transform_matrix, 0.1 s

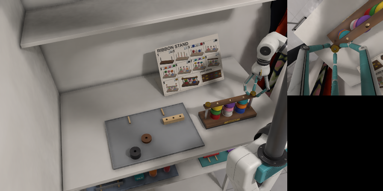R 406 -412 148, 0 -1 -100, 99 14 0, 37, tips 0 -25 199, 21 13 199, -21 12 199. Base. Camera -201 530 1133, 65 -31 -70, -49 -87 -7
matrix: -0.138 0.990 -0.004 0.406 0.990 0.138 -0.006 -0.412 -0.006 -0.005 -1.000 0.148; gripper: 0.037; thumb: 0.000 -0.025 0.199; index: 0.021 0.013 0.199; middle: -0.021 0.012 0.199
base: 0.000 0.000 0.000

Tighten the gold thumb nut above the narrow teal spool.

matrix: -0.184 0.983 -0.004 0.405 0.983 0.184 -0.006 -0.412 -0.005 -0.005 -1.000 0.147; gripper: 0.036; thumb: 0.000 -0.024 0.199
